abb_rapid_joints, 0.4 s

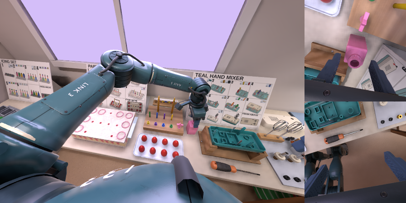R joints 100 87 -74 127 -73 110 -137, 300 -361 292, 0 0 -100, 0 -100 0, 110. L joints 96 -4 -112 70 -74 61 -9, 475 -113 106, 3 -17 -98, 98 19 0, 57. Torso joints 405. Base. Head 14 43. Camera 110 20 538, 71 18 -68, 24 -97 0
T_ROB_R: MoveAbsJ [100.4,87.2,-74.2,127.1,-73.1,110.2,-137.0], vmax, fine, tool0;
T_ROB_R: g_MoveTo 110.0;
T_ROB_L: MoveAbsJ [96.1,-4.5,-112.4,70.1,-74.2,60.7,-8.7], vmax, fine, tool0;
T_ROB_L: g_MoveTo 56.7;
Set_torso [404.6];
Set_base [0.0,0.0,0.0];
Set_head [14.1,42.9];

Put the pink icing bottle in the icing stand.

T_ROB_L: MoveAbsJ [91.0,-7.1,-115.0,65.7,-76.6,57.6,-7.9], vmax, fine, tool0;
Set_base [-0.1,0.1,0.0];
